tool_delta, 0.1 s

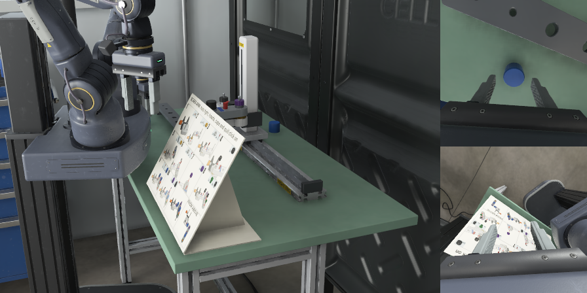R -179 331 1168, 0 100 0, -86 0 51, 60. L -307 606 2059, 0 100 0, 57 0 -82, 63. Base. Camera 664, -1 34 94, 100 2 0

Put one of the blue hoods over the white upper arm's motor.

R500500500500500500500 L500501524500501500500
